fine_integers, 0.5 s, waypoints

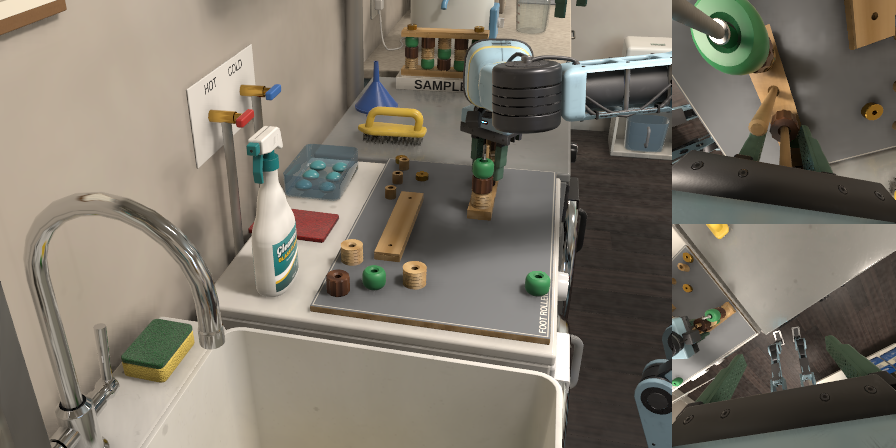R 428 -56 1173, 0 0 -100, 0 -100 0, 110. L 454 236 910, 0 0 -100, 98 -19 0, 41. Base. Camera -92 1441 1509, 53 -69 -48, -80 -59 -3
42820,-5583,117325,-31405,12,-2,11000,45367,23624,91002,24251,19951,79,4135,0,0,0

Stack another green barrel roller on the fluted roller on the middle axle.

42822,-5588,117324,-31405,13,-1,11000,45367,23621,92698,24235,19977,94,4891,-19,10,0
